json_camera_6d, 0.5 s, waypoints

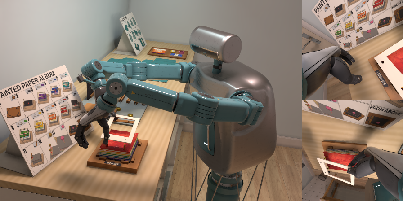R -146 61 1467, 62 49 -62, -16 84 52, 0, tips 14 41 123, 21 52 125, 1 52 124. L -185 139 1271, 12 93 35, 99 -12 -3, 50, tips 15 -14 124, 21 -79 125, 4 -79 125. Base. Camera 717, 9 -93 -35
{"right": {"position": [-0.146, 0.061, 1.467], "rotation": [-0.773, 0.223, -0.594, -0.155, 0.842, 0.517], "gripper": 0.000, "thumb": [0.014, 0.041, 0.123], "index": [0.021, 0.052, 0.125], "middle": [0.001, 0.052, 0.124]}, "left": {"position": [-0.185, 0.139, 1.271], "rotation": [-0.011, -0.356, 0.934, 0.993, -0.115, -0.032], "gripper": 0.050, "thumb": [0.015, -0.014, 0.124], "index": [0.021, -0.079, 0.125], "middle": [0.004, -0.079, 0.125]}, "base": [0.000, 0.000, 0.000]}

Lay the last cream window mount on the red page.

{"right": {"position": [-0.147, 0.072, 1.473], "rotation": [-0.777, 0.207, -0.594, -0.151, 0.856, 0.495], "gripper": 0.000, "thumb": [0.016, 0.075, 0.104], "index": [0.019, 0.027, 0.111], "middle": [0.005, 0.038, 0.116]}, "left": {"position": [-0.186, 0.140, 1.271], "rotation": [-0.011, -0.356, 0.934, 0.993, -0.115, -0.032], "gripper": 0.050, "thumb": [0.015, -0.014, 0.124], "index": [0.021, -0.079, 0.125], "middle": [0.004, -0.079, 0.125]}, "base": [0.000, 0.000, 0.000]}
